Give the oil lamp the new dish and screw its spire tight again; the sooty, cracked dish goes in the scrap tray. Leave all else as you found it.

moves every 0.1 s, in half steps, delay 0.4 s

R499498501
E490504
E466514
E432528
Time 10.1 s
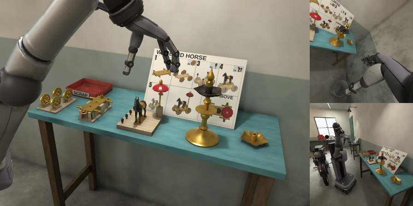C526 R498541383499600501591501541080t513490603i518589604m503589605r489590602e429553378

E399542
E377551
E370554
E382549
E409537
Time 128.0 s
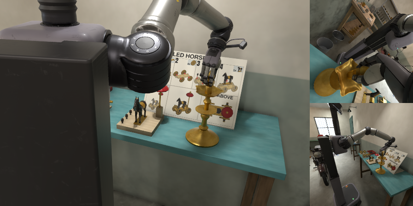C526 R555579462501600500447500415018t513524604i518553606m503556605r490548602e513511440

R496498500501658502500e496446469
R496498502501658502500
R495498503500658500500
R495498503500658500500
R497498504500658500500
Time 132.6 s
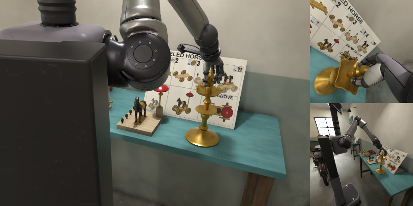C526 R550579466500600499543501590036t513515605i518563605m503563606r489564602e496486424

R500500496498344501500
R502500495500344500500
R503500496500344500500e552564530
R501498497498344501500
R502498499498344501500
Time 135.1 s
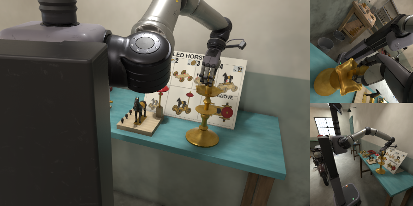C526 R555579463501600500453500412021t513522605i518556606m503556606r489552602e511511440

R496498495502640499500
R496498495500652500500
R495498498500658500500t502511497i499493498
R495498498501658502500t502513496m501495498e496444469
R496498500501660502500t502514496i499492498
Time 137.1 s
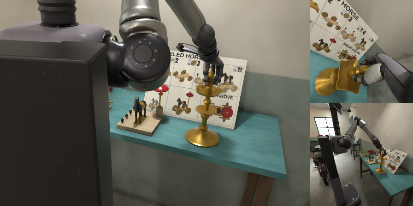C526 R552580467498600500581501559018t513523604i518555605m504555605r490549602e496482419

R501498497501656502500e535558559
R501500497501658502500
R501500497498652501500
R502498499498614501500
hold
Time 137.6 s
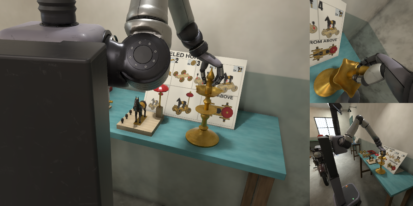C526 R554579467500600502595500469019t513523604i518554605m504554605r490549602e502487425

hold
R499498498t504515496
Rt504510498i499496499m500496499
hold
hold
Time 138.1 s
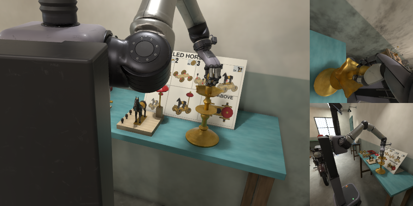C526 R555579465501600500542500409019t512523604i518554605m504555605r490549602e508497433

hold
R502500499
R504500498
Rt502511497i500495498
Rt502513496i500494498
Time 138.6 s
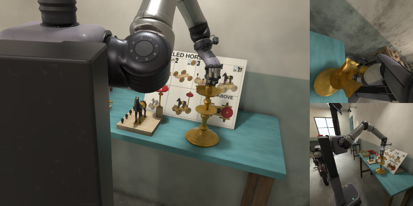C526 R555579465501600501541500409019t513523605i518555605m503555605r490549602e508497433

R502500499500502500500t502514496i500493498m500495498
Rt502515496
hold
Rt501508498i499496499m501497499
R501498497502498499500t500501500i500499500m501500500
R501498497502492499500t500498500i500501500m500501500r500502500e504492494
R502498499500484500500t501498500i500503500m500503500r500503500
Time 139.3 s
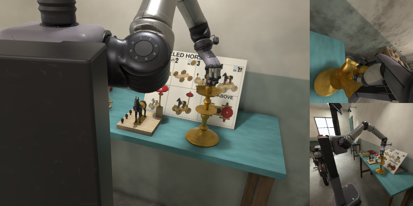C526 R555580465501600501540500409018t512523604i518554605m503555605r490549602e508498433

R500500500500460500500t501497500i500504500m500504500r500505500
R497498499500420500500t501494500i500507500m500507500r500510500
R493498499500380500500t500494500i500506500r500511500e459442458
R493496499499356498500t500497500
R493496499499346498500e466436439
R493498499500344500500
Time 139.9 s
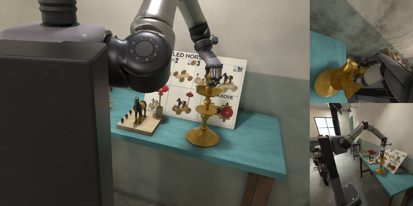C526 R556580465500600501552501414026t513519605i518558605m503559605r489554602e507495431

R493498499500346500500
R493500499500350500500
R489500496498352501500e436510511
R488500495499350503500e457524530
R491498495499348503500
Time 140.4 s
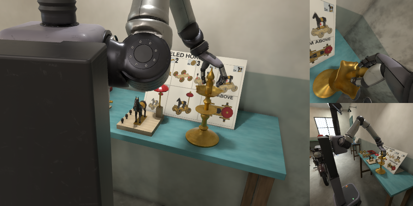C526 R554579467500600501600500498035t513515605i518563605m503563606r489563602e500483420

R495496498501344502500
R499496498503344501500
R503496496503344501500
R503496496503344501500
R503498496502344499500e591548522
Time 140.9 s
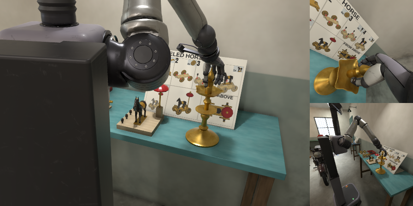C526 R551580466499600499551502586035t513515605i518563605m503564606r489563602e497485423

R501500497500344500500
R503500496498344501500
R503500496498344501500
R503500496498344501500
R501498497500344500500
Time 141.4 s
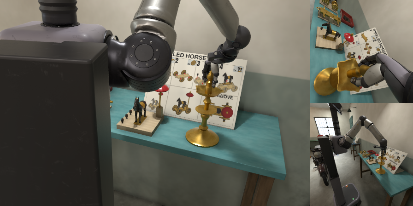C526 R551579463500600500446501584035t513515605i518563605m503564606r489563602e516491425

R500498500500344500500
R500498500500344500500
R500498500497344499500e447548546
R498496501497360499500e421544547
R496496502498402501500
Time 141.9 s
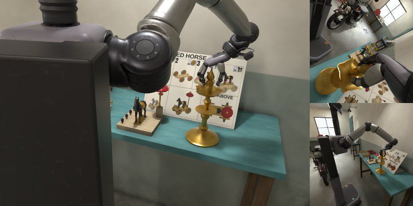C526 R553580462501600500401501490035t513515605i518563605m503564606r489563602e523504433

hold
hold
R500500496500496500500
hold
Rt500503500i500499500m500498500r500498500
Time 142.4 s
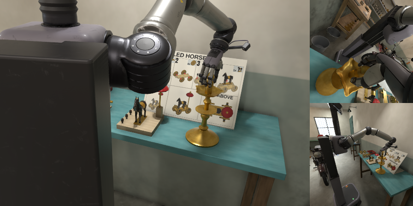C526 R555579463501600500449501414035t513515605i518563605m503564606r489563602e512512440

Rt500506500i500496500m500494500r500494500
Rt500506500
R499498498t500505500i500495500m500494500r500494500
Rt500505500i500496500m500494500r500494500
Rt500505500i500496500m500499500r500494500
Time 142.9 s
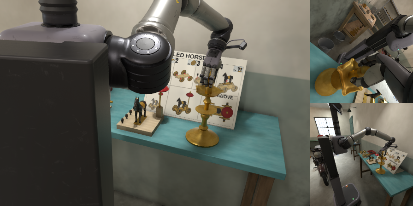C526 R555580463501600500453500412033t513516605i518562605m503562606r489562602e511512440

Rt500504500i500496500r500494500
Rt500499500i500495500r500494500
Rt500505498i500498499m501495498r500498500
Rt501512496i499495498m501493498
Rt501516495i499493497
